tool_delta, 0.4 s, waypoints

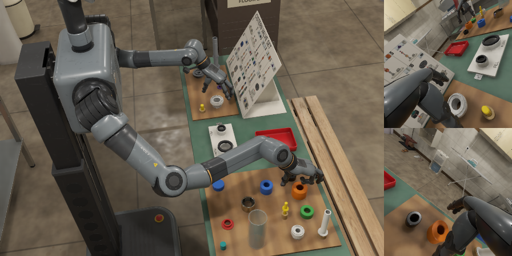R 284 1232 947, 0 100 0, 99 0 13, 96, tips 17 -13 122, 29 106 124, 6 107 124, -13 40 67. L 12 1235 1445, 0 100 0, -92 0 39, 96, tips 16 13 122, 29 -106 123, 6 -107 125, -13 -40 67. Base. Camera 1310, -5 70 71, 100 8 0

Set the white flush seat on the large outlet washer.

Rt500500500i500500500m500500500r500500500 L497503532500499500488t500489502i499511501m500512500r500500500
